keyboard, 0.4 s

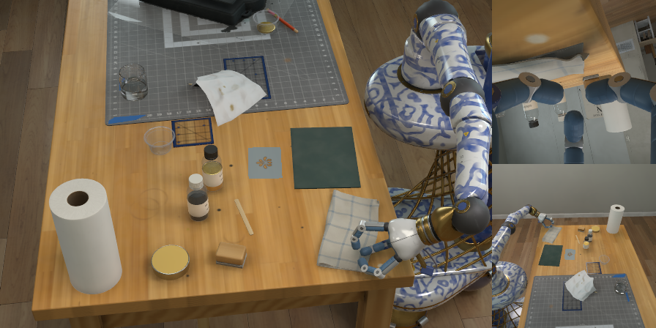R 201 1316 1103, -82 56 11, -49 -58 -65, 23, tips 0 -19 133, 17 10 132, -17 10 133. Camera 1353, -2 69 72, 100 3 0

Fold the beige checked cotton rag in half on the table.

> a5 r1 s2 k11 e8 l19 x16 thumb 0 4 0 index -6 -4 0 middle 5 -3 0
